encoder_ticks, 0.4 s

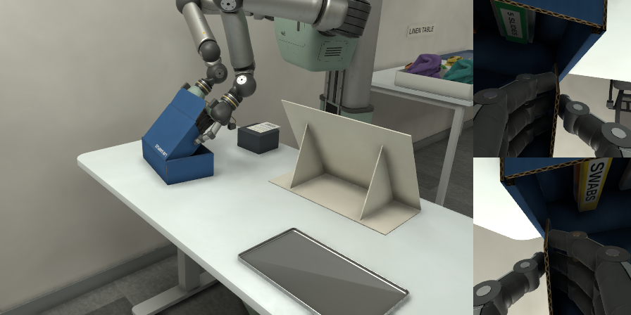R joints 95 28 -128 125 -48 -65 82, 530 -108 885, 75 9 -66, -5 100 7, 0, tips 0 -11 145, 23 4 146, 0 4 147, -23 4 147. L joints 104 -11 -141 122 -80 -44 162, 496 102 882, 74 15 -66, -28 96 -10, 0, tips 0 10 145, 23 -5 146, 0 -6 146, -23 -6 145. Torso joints 744. Base. Camera 822 1363 1361, -32 -87 -38, -94 34 2
3123,2370,597,3473,1507,1312,2985,0,0,-11,145,23,4,146,0,4,147,-23,4,147,3235,1919,446,3441,1134,1551,3889,0,0,10,145,23,-5,146,0,-6,146,-23,-6,145,744,0,0,2048

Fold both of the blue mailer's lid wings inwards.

3123,2370,598,3471,1505,1315,2987,0,0,12,132,23,-5,142,0,-9,140,-23,-9,141,3238,1917,447,3450,1126,1556,3895,0,0,11,145,23,-6,146,0,-7,146,-23,-7,146,744,0,0,2048
